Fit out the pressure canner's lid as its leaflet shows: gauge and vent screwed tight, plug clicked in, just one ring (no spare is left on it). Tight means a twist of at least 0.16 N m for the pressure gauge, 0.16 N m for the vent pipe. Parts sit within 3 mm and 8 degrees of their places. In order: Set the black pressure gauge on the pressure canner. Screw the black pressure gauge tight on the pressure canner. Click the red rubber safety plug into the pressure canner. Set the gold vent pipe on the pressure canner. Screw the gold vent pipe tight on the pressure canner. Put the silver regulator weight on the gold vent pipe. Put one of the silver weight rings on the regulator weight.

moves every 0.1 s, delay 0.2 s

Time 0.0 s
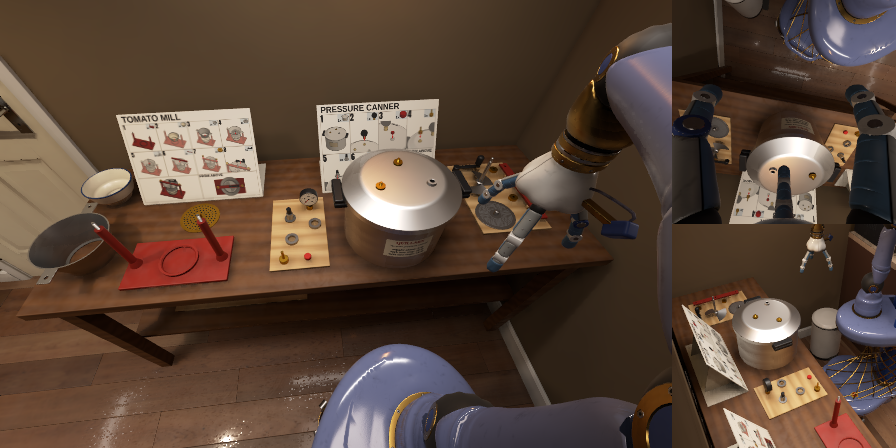C551 R574590319499600499403499525142t500418647i571541647m429541647e539529247

hold
B503503505
B510511518
B519520534
B527529549
B532536560
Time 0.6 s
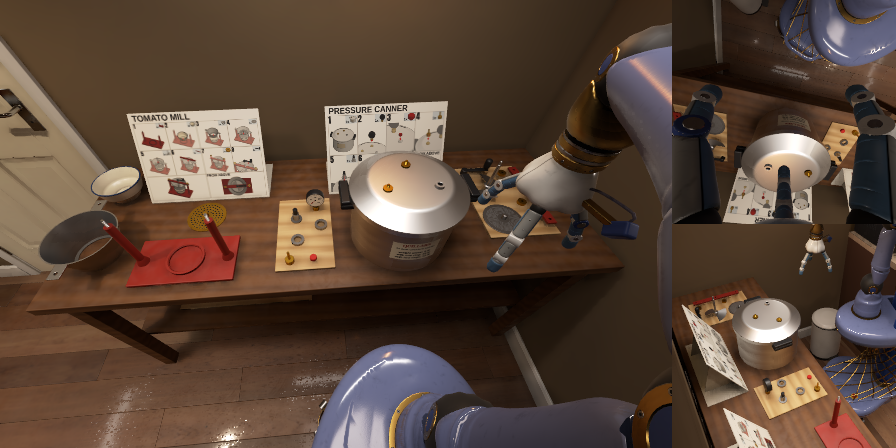C551 R574590319498600499403499525142t500418647i571541647m429541647e539529247

B534539565
B533538563
B530534557
B525527546
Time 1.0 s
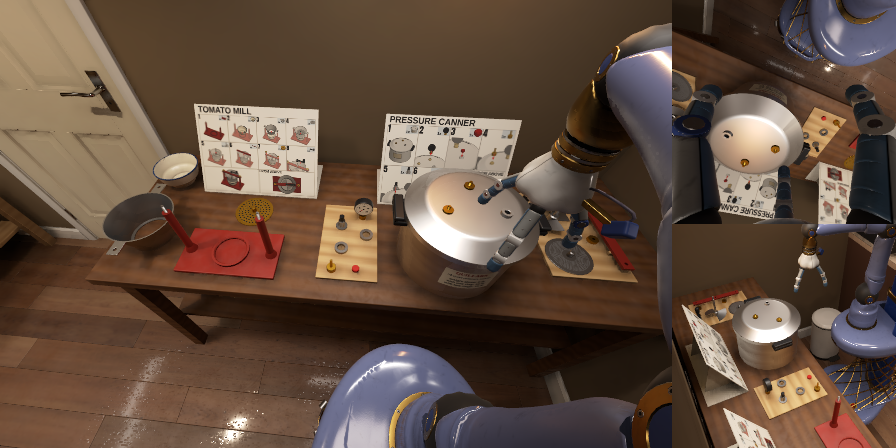C551 R574590319499600499403499525142t500418647i571541647m429541647e539529246

B517518531
B508508513
hold
hold
